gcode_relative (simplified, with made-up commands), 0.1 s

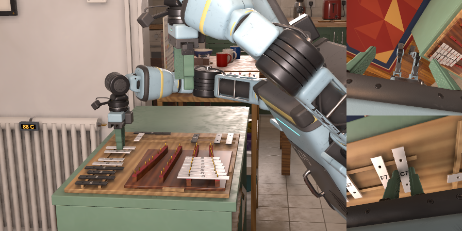R 582 -483 33, -1 -1 -100, -31 -95 1, 19. L 471 146 365, 0 0 -100, 0 -100 0, 110. Base. Camera 679 1368 600, -14 -96 -25, -99 16 -3

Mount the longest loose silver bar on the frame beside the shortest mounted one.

T1 G91 G1 X-1.0 Y1.2 Z11.1 A0.0 B0.0 C0.0 S0.0
